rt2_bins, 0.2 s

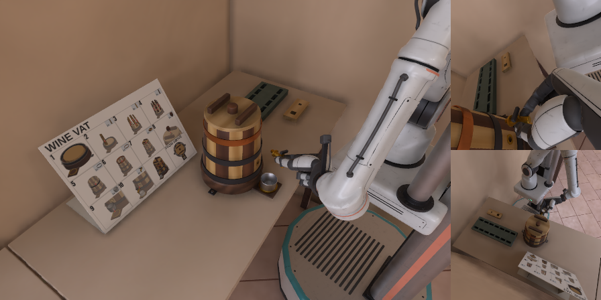R 268 299 900, 90 5 -42, -12 -93 -36, 1, tips 23 51 175, 24 82 177, 9 64 89, -15 60 80, -31 60 72. Camera -69 865 1533, 53 -51 -68, -69 -72 0

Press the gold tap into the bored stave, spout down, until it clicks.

0 129 131 116 108 133 149 255 128 128 128 128 128 128 128 128 128 128 128 128 128 128 128
